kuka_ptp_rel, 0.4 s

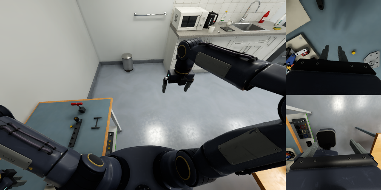R joints -4 7 13 97 -21 83 20, 395 -206 370, 0 0 -100, 0 -100 0, 110. L joints 50 41 -57 94 49 49 27, 77 647 71, 0 0 -100, 50 86 0, 30. Torso joints 587. Base. Camera 48 -5 775, 62 -5 -78, -8 -100 0

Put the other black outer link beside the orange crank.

L: PTP_REL {A1 16.17, A2 3.37, A3 0.98, A4 -6.64, A5 4.65, A6 6.05, A7 4.48}
